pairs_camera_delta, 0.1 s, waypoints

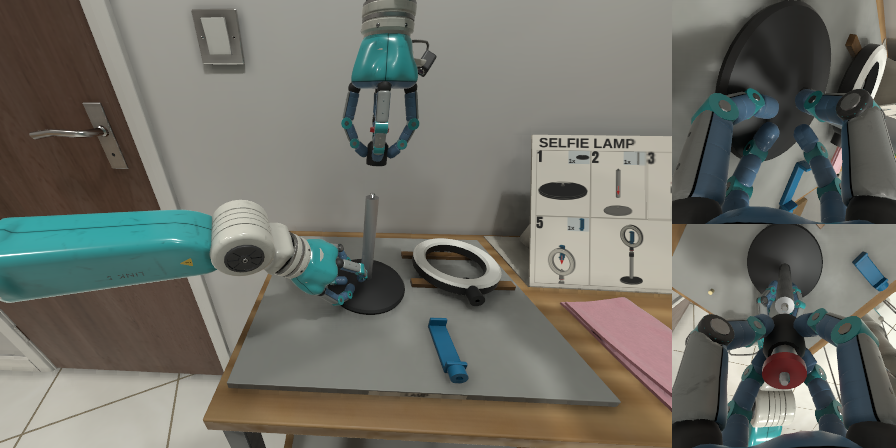R 59 -107 337, 0 88 48, -11 48 -87, 24, tips 0 -19 123, 19 0 123, 0 18 123, -18 0 122. L 24 98 424, 63 39 67, 2 -87 49, 22, tips 0 20 123, 15 0 121, 0 -15 120, -20 0 123. Base. Head 3 29. Camera 335, 0 -88 -48

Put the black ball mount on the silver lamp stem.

R: position x=+0 y=+0 z=+0 rotation rx=+0.2 ry=+0.2 rz=+0.1 grip=-14 thumb thumb_x=+0 thumb_y=+13 thumb_z=-6 index index_x=-17 index_y=+0 index_z=-8 middle middle_x=+2 middle_y=-18 middle_z=-9 ring ring_x=+14 ring_y=+0 ring_z=-7 | L: position x=-2 y=+7 z=+4 rotation rx=+0.0 ry=-0.2 rz=+1.0 grip=+14 thumb thumb_x=+0 thumb_y=+0 thumb_z=+0 index index_x=+13 index_y=+0 index_z=+5 middle middle_x=+0 middle_y=-14 middle_z=+5 ring ring_x=-1 ring_y=+0 ring_z=+0 | base forward=+1 left=+0 turn_left=+0.0 | head pan=-0.1 tilt=+0.0
